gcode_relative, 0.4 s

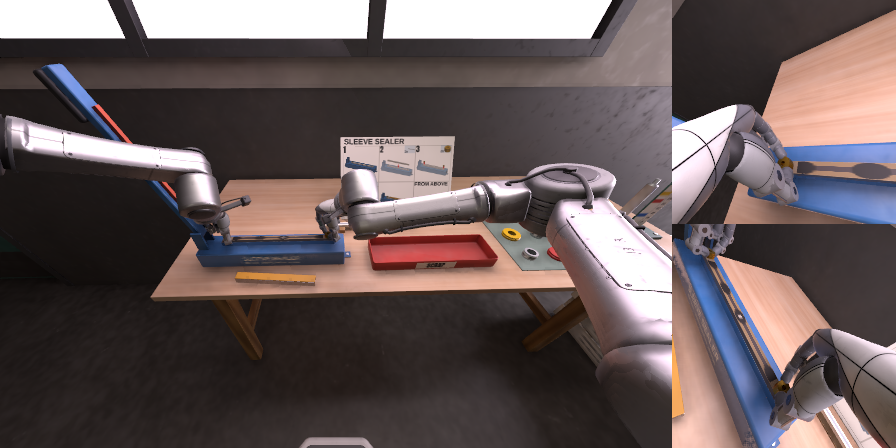R 635 22 90, 0 -1 -100, 82 57 -1, 3, tips 17 36 122, 20 65 123, 7 47 76, -11 44 68. L 625 325 90, 0 -2 -100, -83 -56 1, 3, tips 17 -37 122, 18 -66 123, 7 -47 75, -11 -44 67. Base. Head 0 40. Camera 141 1 551, 76 0 -65, 0 -100 0

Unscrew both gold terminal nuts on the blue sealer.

T1 G91 G1 X1.7 Y0.8 Z0.2 A-0.4 B0.1 C36.2 S0.0
T1 M100 (index) -0.4 -1.2 0.4
T1 M100 (middle) 0.1 0.1 -4.5
T1 M100 (ring) 0.0 0.7 -3.7
T2 G91 G1 X-0.1 Y-0.1 Z0.2 A0.3 B-0.2 C36.3 S0.0
T2 M100 (thumb) 0.1 -0.4 1.0
T2 M100 (middle) 0.1 0.0 -2.7
T2 M100 (ring) 0.0 -1.0 -2.7
M100 (base) 0.1 0.1 0.0
